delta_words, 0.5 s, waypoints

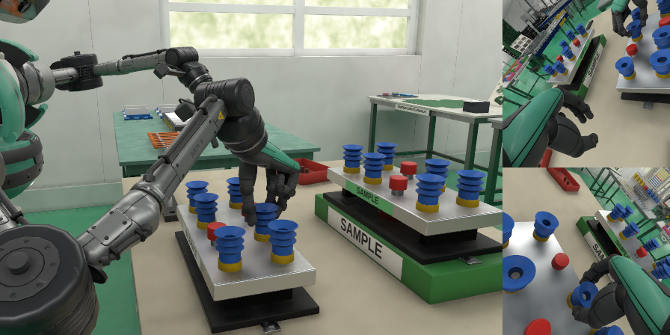R 20 260 690, -1 100 0, 65 0 76, 34, tips 16 20 125, 23 68 126, 7 70 125, -10 43 56, -22 42 51. L -66 209 1009, 6 100 -3, -87 7 49, 24, tips 15 -27 125, 23 -66 125, 6 -67 125, -10 -40 66, -22 -39 59. Base. Camera 373, 0 26 97, 100 0 0

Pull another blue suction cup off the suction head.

R left 3 up 33 away 8 ccw 1 open 23t499491500i501515500m500512500r500496507l500498506 L right 0t500500500i500500500m500500500r500500500l500500500
